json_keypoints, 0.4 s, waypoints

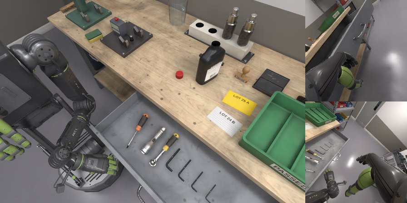R 358 48 514, 0 0 -100, 100 0 0, 96, tips 15 -12 123, 21 106 124, 4 106 125, -13 107 122, -28 104 102. L 411 82 35, 8 6 -99, -75 -65 -10, 52, tips 15 -13 124, 21 -80 125, 4 -80 125, -12 -80 122, -28 -83 109. Camera 701 176 834, -42 33 -85, 72 69 -9
{"right": {"points": [358.2, 47.9, 634.5, 299.9, 48.1, 514.6, 415.9, 47.9, 514.3], "thumb": [14.9, -11.9, 123.1], "index": [21.1, 105.6, 124.2], "middle": [3.9, 106.2, 125.3], "ring": [-12.6, 106.7, 121.6], "little": [-28.2, 104.3, 102.2]}, "left": {"points": [400.8, 74.9, 154.4, 383.5, 58.5, 31.4, 437.5, 105.7, 38.6], "thumb": [14.9, -13.2, 124.2], "index": [21.3, -80.1, 125.1], "middle": [4.4, -80.3, 125.3], "ring": [-12.3, -80.5, 122.1], "little": [-27.6, -82.8, 109.1]}}

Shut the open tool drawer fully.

{"right": {"points": [358.2, 45.9, 634.5, 300.1, 46.0, 514.5, 416.1, 45.8, 514.4]}, "left": {"points": [401.4, 118.1, 154.9, 386.6, 101.9, 31.5, 438.1, 151.7, 39.9], "thumb": [14.7, -12.3, 124.4], "index": [21.3, -80.0, 125.1], "ring": [-12.3, -80.6, 122.1], "little": [-27.9, -82.5, 109.4]}}
